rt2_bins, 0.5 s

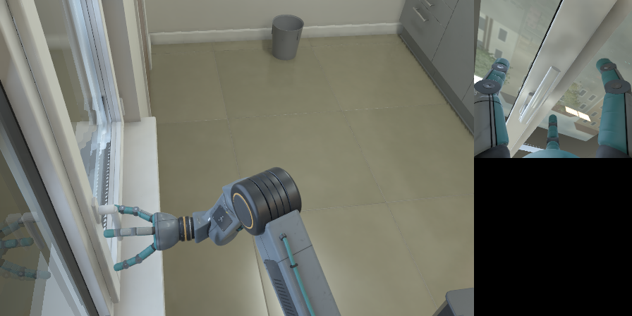R 478 -429 1084, 100 0 0, 0 100 1, 142, tips 0 -82 147, 70 41 147, -70 40 147. Camera 327 187 1989, -14 -67 -73, -99 15 5

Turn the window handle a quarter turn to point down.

0 80 119 128 128 128 128 0 128 128 128 128 128 128 128 128 128
